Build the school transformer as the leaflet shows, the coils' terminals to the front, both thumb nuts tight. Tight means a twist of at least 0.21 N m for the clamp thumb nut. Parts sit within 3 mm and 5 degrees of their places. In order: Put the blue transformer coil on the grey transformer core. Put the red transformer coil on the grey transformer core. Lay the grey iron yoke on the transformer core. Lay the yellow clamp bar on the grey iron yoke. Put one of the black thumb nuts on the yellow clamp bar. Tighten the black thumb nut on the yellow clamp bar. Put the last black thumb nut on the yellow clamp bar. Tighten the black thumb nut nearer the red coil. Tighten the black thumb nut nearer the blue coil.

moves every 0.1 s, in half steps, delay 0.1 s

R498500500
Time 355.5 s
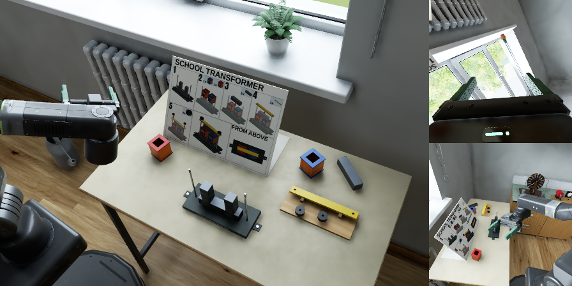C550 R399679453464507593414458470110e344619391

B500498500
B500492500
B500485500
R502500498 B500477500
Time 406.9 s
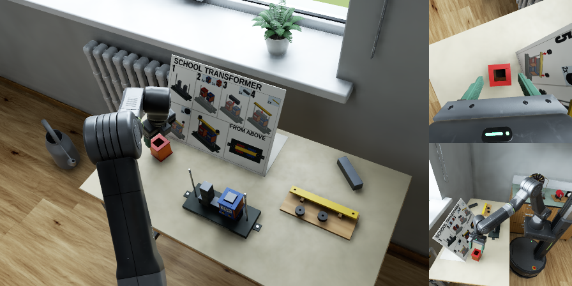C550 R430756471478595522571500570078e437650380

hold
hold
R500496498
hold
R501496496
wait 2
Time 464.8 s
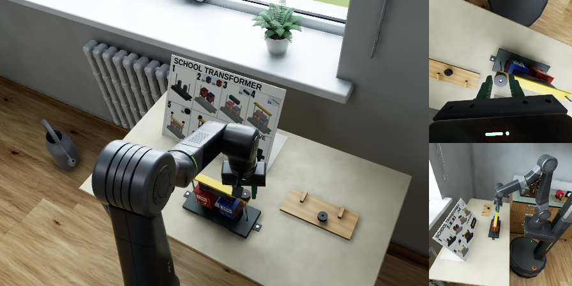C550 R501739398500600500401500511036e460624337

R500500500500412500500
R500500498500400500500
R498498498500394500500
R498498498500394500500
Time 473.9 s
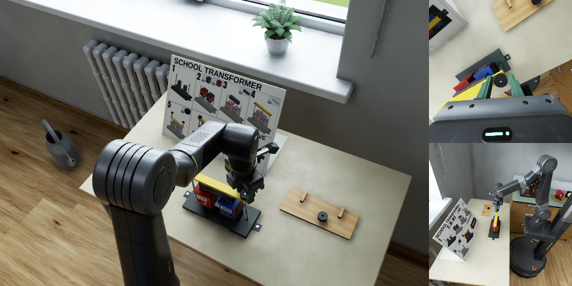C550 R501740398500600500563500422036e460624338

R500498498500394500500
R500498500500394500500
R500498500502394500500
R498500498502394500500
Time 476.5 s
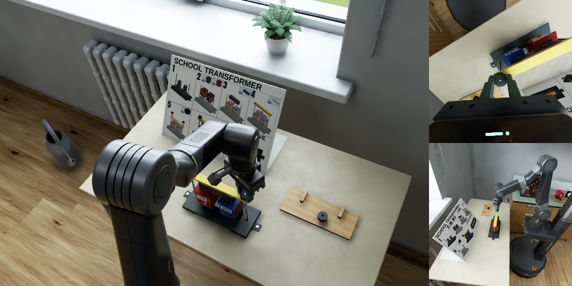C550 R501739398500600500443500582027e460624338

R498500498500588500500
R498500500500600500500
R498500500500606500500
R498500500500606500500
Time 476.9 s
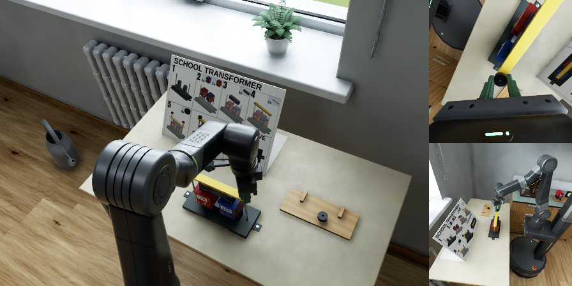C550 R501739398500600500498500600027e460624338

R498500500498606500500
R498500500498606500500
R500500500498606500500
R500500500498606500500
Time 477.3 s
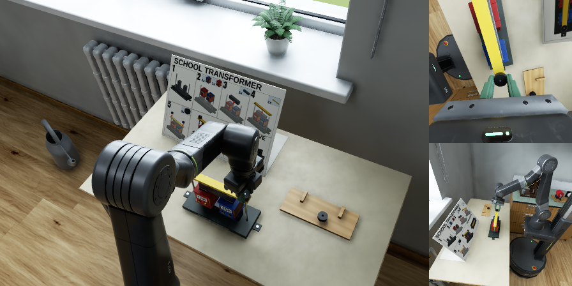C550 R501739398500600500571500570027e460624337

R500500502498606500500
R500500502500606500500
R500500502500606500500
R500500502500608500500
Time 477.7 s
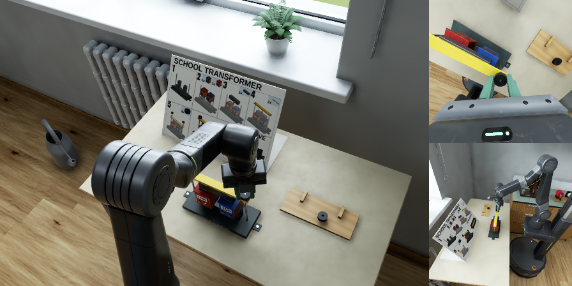C550 R501739398500600500600500496027e460624337

R500500502500608500500
R502500502500606500500
R502500500500606500500
R502500500500606500500
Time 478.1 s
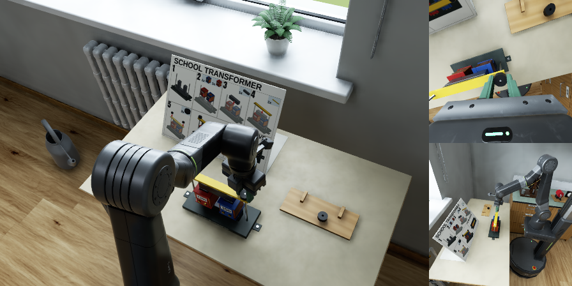C550 R501739398500600500558500418027e460624337

R502500500500606500500
R502500500500606500500
R502500500498606500500
R502500500498606500500
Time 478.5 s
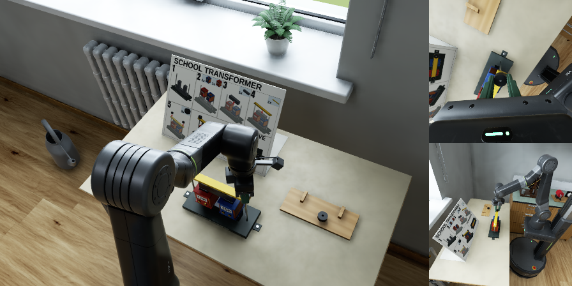C550 R501740398500600500480500402027e460624338

R502500498500606500500
R502500498500606500500
R502500498500606500500
R500500498500606500500
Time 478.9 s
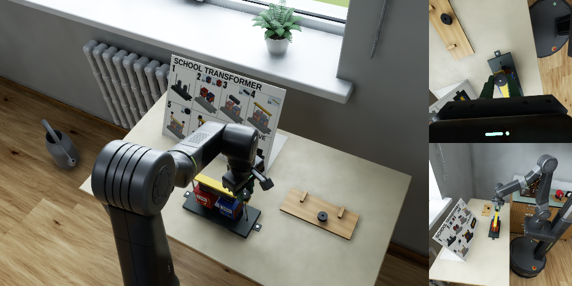C550 R501740398500600500415500447027e460624338

R500500498500596500500
R500500498500580500500
R500500498500546500500
hold
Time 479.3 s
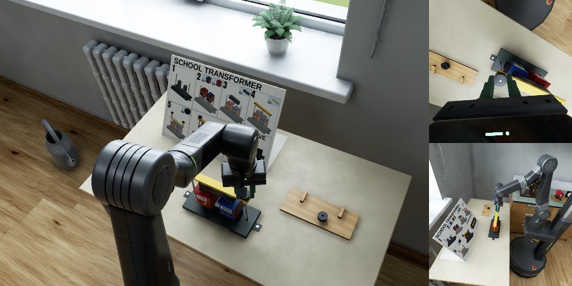C550 R501740399500600500400500506027e460624338

R500500498500502500500
hold
R500500498500500500515
R500500498500500500509
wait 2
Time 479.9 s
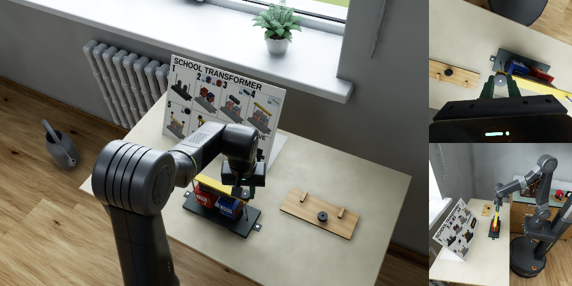C550 R501740399500600500401500512027e460624338

hold
hold
R498498498500494500500
R498498498500466500500
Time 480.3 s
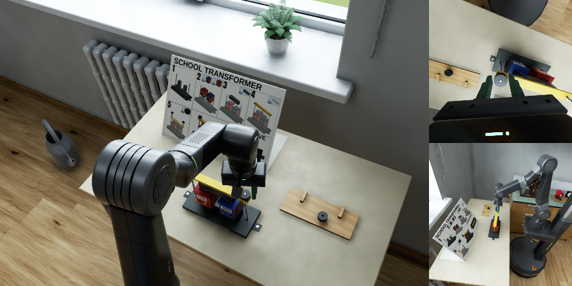C550 R501740398500600500401500512036e460624338

R500500500500434500500
R500500500500412500500
R500498498500400500500
R498498498500394500500
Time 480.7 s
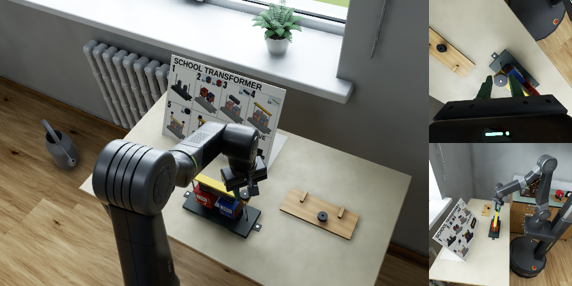C550 R501740399500600500409500459036e460624338

R498500498500394500500
R500500500500394500500
R500498498500394500500
R500498498500394500500
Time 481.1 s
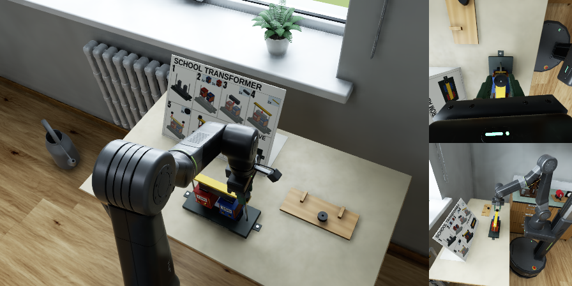C550 R501740398500600500476500403036e460624338

R498498498500394500500
R498500500500394500500
R500500500500394500500
R500500498500394500500
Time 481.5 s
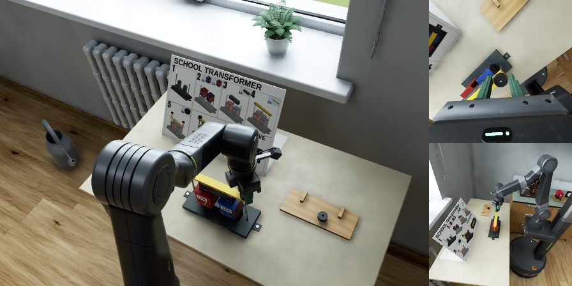C550 R501740399500600500554500416036e460624338

R500498498500394500500
R498498498500394500500
R498498498500394500500
R498500498500394500500
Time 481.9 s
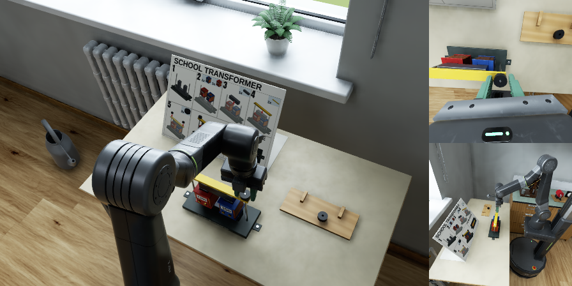C550 R501740398500600500598500482036e460624338

R500500500500394500500
R500498500500394500500
R500498498500394500500
R500500498500394500500
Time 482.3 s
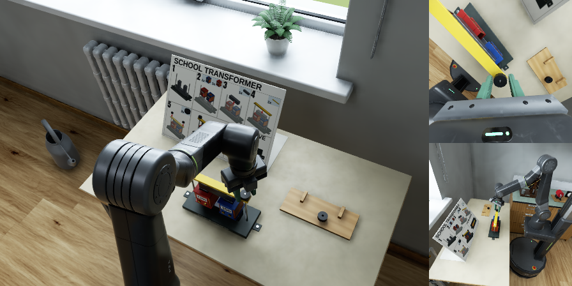C550 R501740398500600500586500550036e460624338

R500500498500394500500
R498498500500392500500
R498498500500392500500
R500498498502394500500
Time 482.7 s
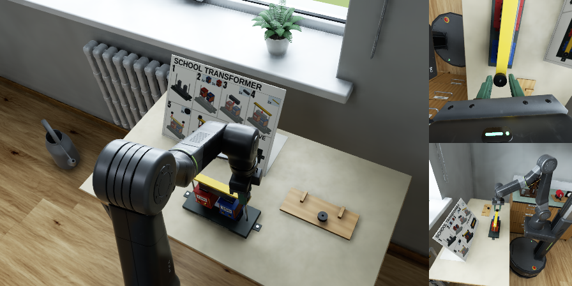C550 R501740398500600499512501599036e460624338

R500500498502396500500
R500500498500406500500
R498500500500422500500
R498498500500454500500
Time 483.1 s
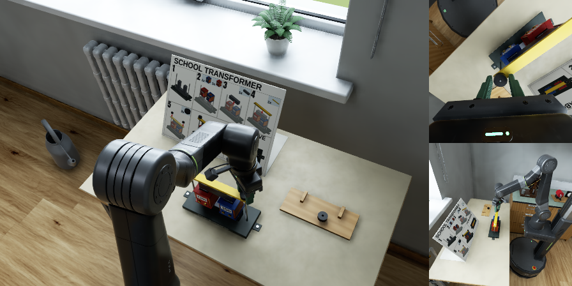C550 R501740399500600500444500583036e460624338

R500498498500484500500
hold
R500500498502500500464
hold
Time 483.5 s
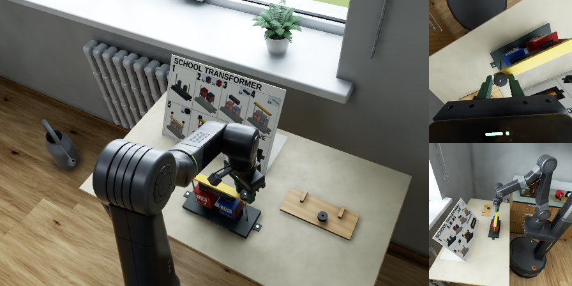C550 R501740398500600500438500579036e460624338

R498498498
hold
hold
hold
R498498498500506500500
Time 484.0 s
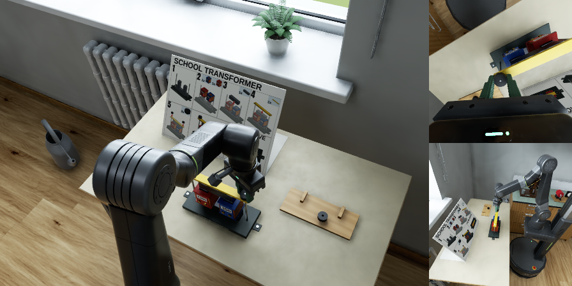C550 R501740398500600500438500579027e460624338

R498498498500534500500
R498498498498566500500
R498498498498588500500
R498498500498600500500
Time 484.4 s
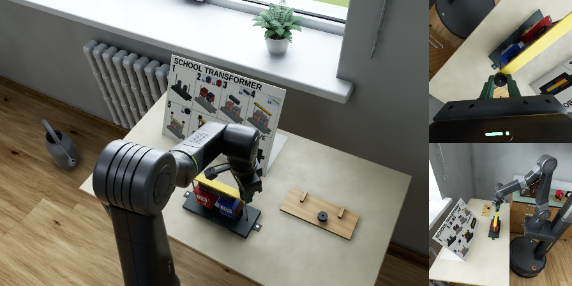C550 R501740398500600500478500598027e460624338

R498498500498604500500
R498498500498604500500
R498498500498604500500
R498498500498604500500
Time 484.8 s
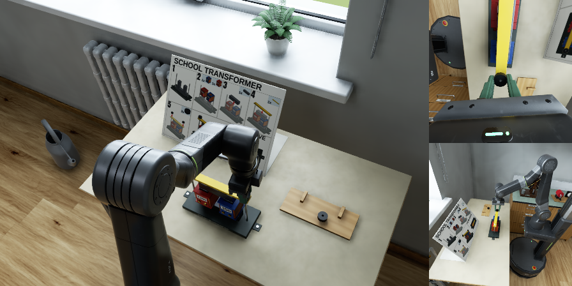C550 R501740398500600500546500589027e460624338

R498498500500606500500
R500498502500606500500
R500498502500604500500
R500498502500604500500
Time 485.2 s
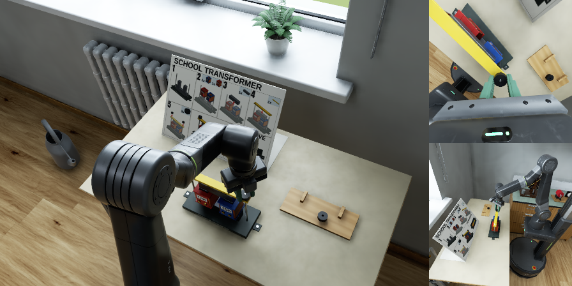C550 R501740398500600500598500519027e460624338

R500498502500606500500
R500500502500606500500
R500500502500604500500
R502500502500604500500
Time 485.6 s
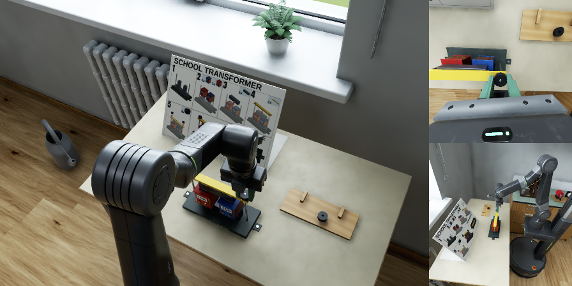C550 R501740398500600500587500451027e460624338

R502500502500606500500
R502500500500606500500
R502500500500606500500
R502500500500606500500
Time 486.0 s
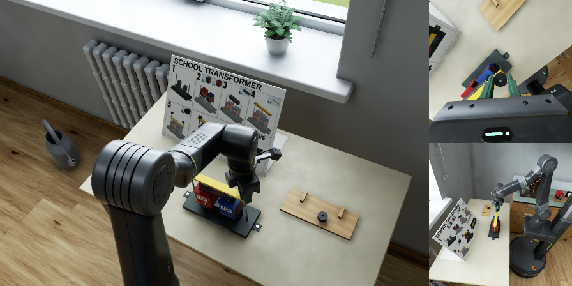C550 R501740398500600500525500403027e460624338

R502500500500604500500
R502500500500604500500
R502500498500606500500
R502500498500604500500
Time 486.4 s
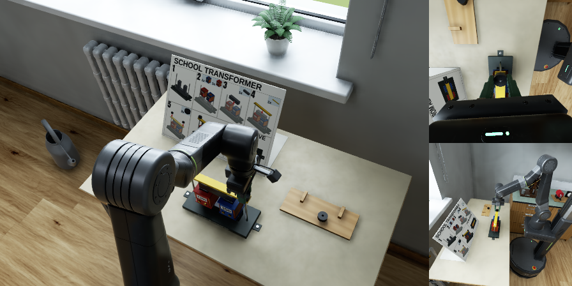C550 R501740398500600500439500421027e460624338

R502500498500594500500
R502500498500578500500
R500500498500546500500
R500500498500516500500
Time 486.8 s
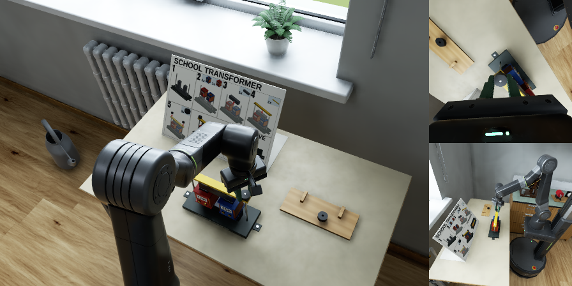C550 R501740399500600500406500465027e460624338

hold
hold
R500500498500500500514
R500500498500500500509
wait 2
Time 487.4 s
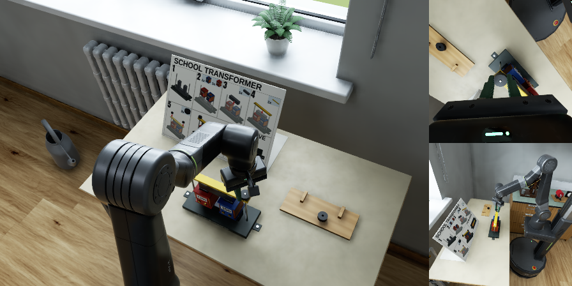C550 R501740398500600500406500467038e460624338

hold
R500498498
R502486498
R506466499
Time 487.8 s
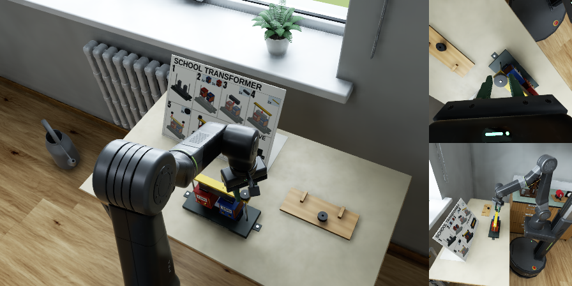C550 R501739398500600500406500467036e460624337

R517456498500494500505
R531460497500482500500
R541472499500472500500
R543484499500466500500
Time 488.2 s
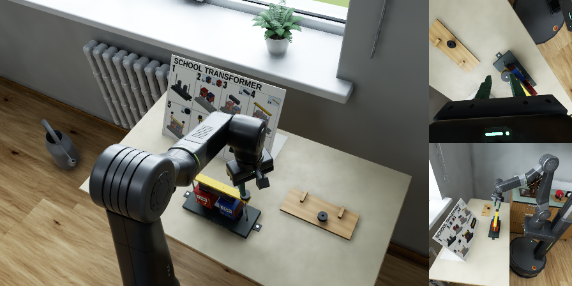C550 R508731398500600500411500455041e461624335

R545494500500464500500
R544502497500462500500
R542508497500462500500
R541514499500462500500
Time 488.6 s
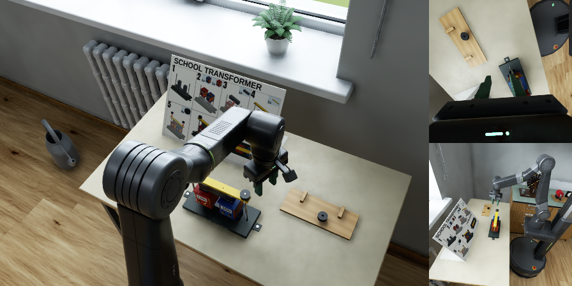C550 R516731398499600500425500434041e464625337

R541522499500462498500
R539526498500464498500
R537526498500464500500
R539526498500462500500
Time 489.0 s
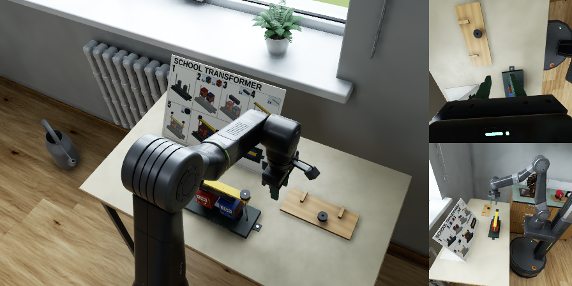C550 R525736398500600500446500416041e470627341

R539526498500462500500
R538526496500464500500
R537526498500464498500
R539526498502462498500
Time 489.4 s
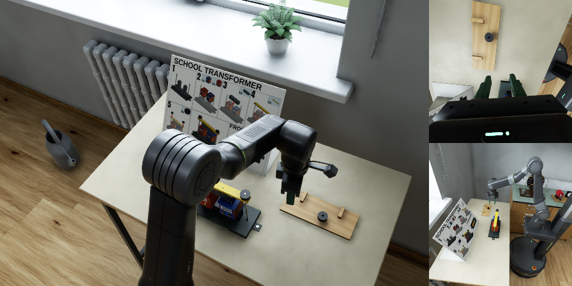C550 R535743398500600500476500403041e478632347

R539528498500462500500
R540526496500464500500
R537526498500464500500
R537526498500462500500
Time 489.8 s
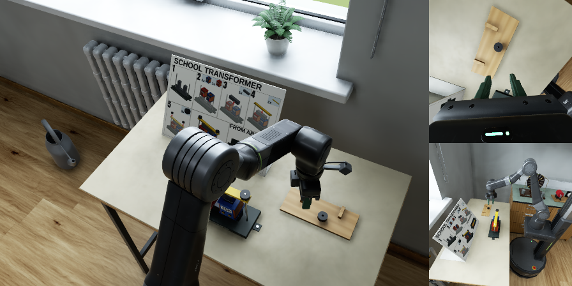C550 R544749398499600500505500400041e485636351

R539526498500462498500
R537526498502462498500
R535528498502464500500
R531530499500464500500
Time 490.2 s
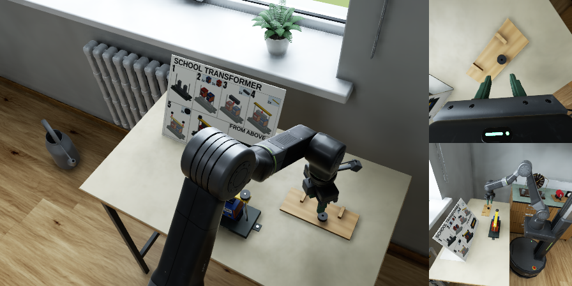C550 R553755397499600500533501406041e492641354

R525532499500464498500
R519534498500466498500
R511532498500472500500
R504530499500482500500
